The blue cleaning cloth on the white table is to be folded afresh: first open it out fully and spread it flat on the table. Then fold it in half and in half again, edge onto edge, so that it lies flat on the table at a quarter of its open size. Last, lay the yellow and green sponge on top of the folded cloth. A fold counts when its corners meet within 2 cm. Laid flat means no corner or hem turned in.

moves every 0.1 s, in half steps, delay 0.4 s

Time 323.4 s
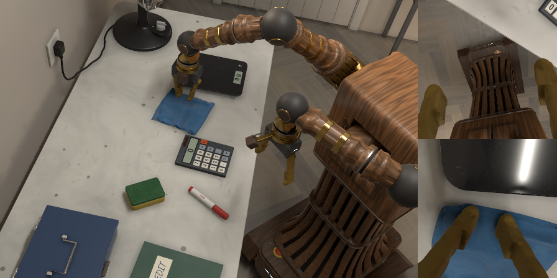C551 R514807544500600500593500463022e572707518 L569767448500600500444500583100e634720408

R439476435500504500504
R430490421500506500500
R430502415500508500500
R429510413498510500500
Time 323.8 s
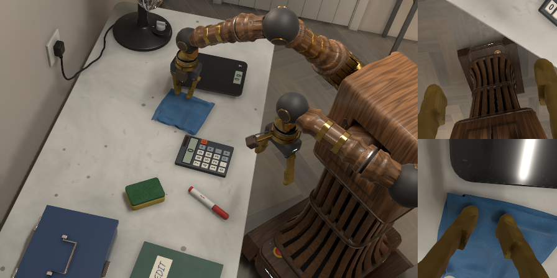C551 R511802542500600500593500463026e573707516 L570767448500600500444500583100e634720408

R434514417498510502500
R453510440498508502500
R476506467500504502503
hold
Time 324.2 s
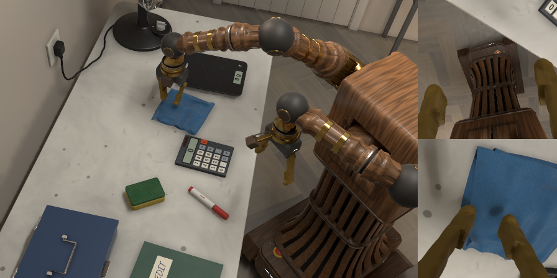C551 R500800529501600501592500460028e568715511 L569767448500600500444500583100e634720408

hold
hold
hold
hold
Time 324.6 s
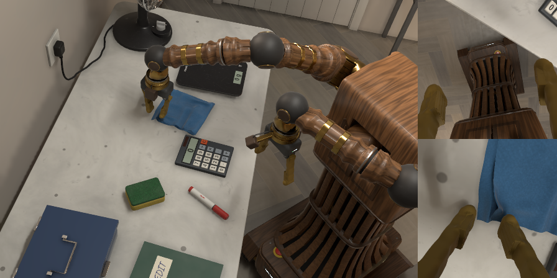C551 R492802520501600501590500456031e565721509 L569767448500600500444500583100e634720408

hold
R504498500516492495506
R504498498534482490513
R504498496549476487500
R506496496555472487508
R506496498557472487500
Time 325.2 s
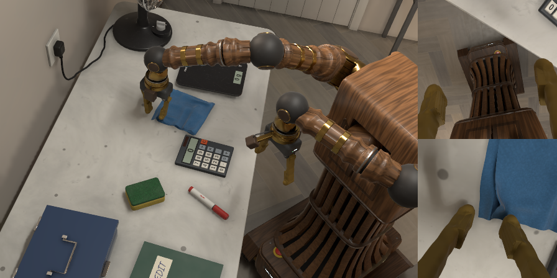C551 R492802520500600501590500456031e565722509 L569767448500600500444500583100e634720408

R506494496557472485507
R506496496557472485500
R506494496557472485507
R508494496557472487500
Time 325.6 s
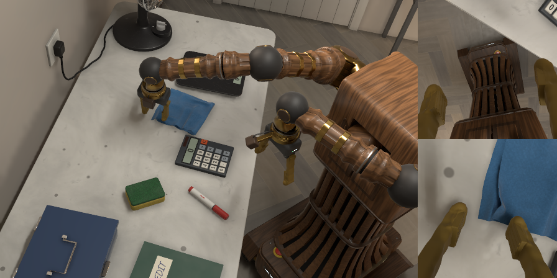C551 R492802519505595531596504471050e565731501 L569767448500600500444500583100e634720408

R508494496553474487500
R508496498540482490500
R510498501522490495500
hold
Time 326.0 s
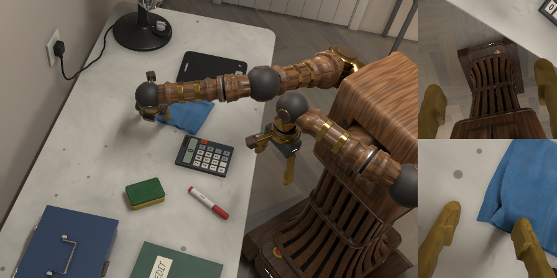C551 R491801518506582557599503485064e565742495 L569767448500600500444500583100e634720408

hold
R510498503
hold
hold
